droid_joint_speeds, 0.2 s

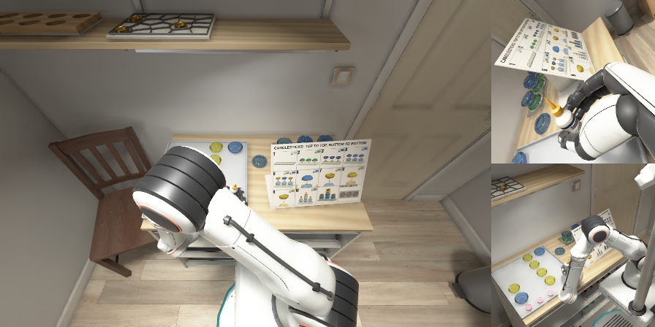R joints -66 43 123 -89 90 -128, 448 209 120, 96 -14 -26, -20 -95 -24, 28, tips 22 41 177, 34 90 178, 9 90 178, -15 59 84, -30 57 76. Torso joints 586. Base. Head 0 50. Camera 17 158 828, 64 0 -77, 0 -100 0

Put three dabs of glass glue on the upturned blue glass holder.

[0.26, -0.07, 0.00, -0.19, -0.24, 0.66, 0.90, 0.000, 0.000, 0.000, 0.000, 0.000, 0.000, 0.000, 0.000, 0.000, 0.000, 0.000, 0.000, 0.000, 0.000, 0.000, 0.000, 0.000, 0.000, 0.00, 0.00, 0.00]
